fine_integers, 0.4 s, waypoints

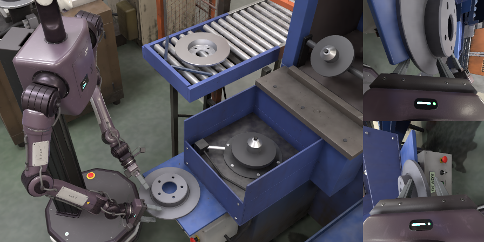R 411 -192 607, 81 32 -50, -36 -39 -85, 54. L 332 -52 602, 68 -47 -57, 26 -57 78, 71. Camera 691 -1074 2149, -13 68 -72, 98 18 0
41133,-19200,60672,-19581,10180,-8347,5387,33171,-5232,60205,21597,7066,7185,7115

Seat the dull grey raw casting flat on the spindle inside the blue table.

41183,-19186,60638,-19564,10194,-8321,547,33245,-5191,60271,21611,7069,7182,3408
